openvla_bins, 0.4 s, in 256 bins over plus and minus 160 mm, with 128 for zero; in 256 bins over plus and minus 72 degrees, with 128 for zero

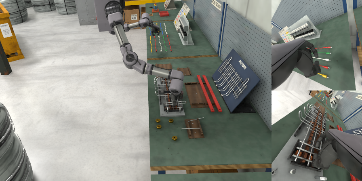R 260 87 1563, 7 85 52, 20 -52 83, 12, tips 15 26 109, 22 61 110, 5 45 63, -12 43 56, -28 40 51. L 199 -545 2311, 7 85 52, -81 36 -47, 2, tips 15 -34 108, 22 -59 109, 5 -43 74, -11 -40 66, -27 -38 60. Base. Camera 955, -7 -85 -52

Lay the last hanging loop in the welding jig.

129 130 128 127 128 130 0 128 128 128 128 128 128 128 128 128 128 128 128 128 128 128 128 128 128 128 128 128 5 128 128 128 128 128 128 128 128 128 128 128 128 128 128 128 128 128 128
